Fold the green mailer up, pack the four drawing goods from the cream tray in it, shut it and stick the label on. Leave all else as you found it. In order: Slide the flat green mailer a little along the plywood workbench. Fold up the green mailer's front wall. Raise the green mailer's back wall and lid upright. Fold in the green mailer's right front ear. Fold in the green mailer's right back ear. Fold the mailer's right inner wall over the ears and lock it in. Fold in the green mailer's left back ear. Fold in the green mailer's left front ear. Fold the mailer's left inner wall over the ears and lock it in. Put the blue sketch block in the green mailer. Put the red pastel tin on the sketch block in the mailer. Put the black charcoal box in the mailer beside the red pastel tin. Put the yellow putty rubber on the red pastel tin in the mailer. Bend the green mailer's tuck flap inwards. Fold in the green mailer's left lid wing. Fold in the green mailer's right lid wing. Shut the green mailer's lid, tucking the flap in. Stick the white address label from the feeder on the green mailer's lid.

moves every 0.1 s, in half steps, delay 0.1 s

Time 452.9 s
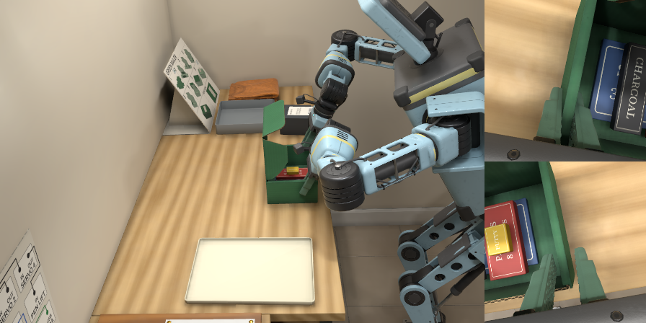C530 R538723660457590501505501600022e582662734 L528734603456590502505500600009e546679525

R468488539441508476500
R463488540438508476500
R462488541437508478500
R462488541437510478500
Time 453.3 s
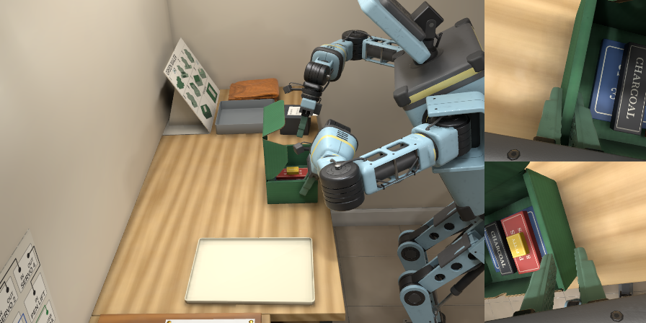C530 R533718667472590467514538591022e594669748 L528734603456590502505500600009e546679525

R460484543435510476500
R460484540436512475500
R460490533442518474500
R459496524446524472500
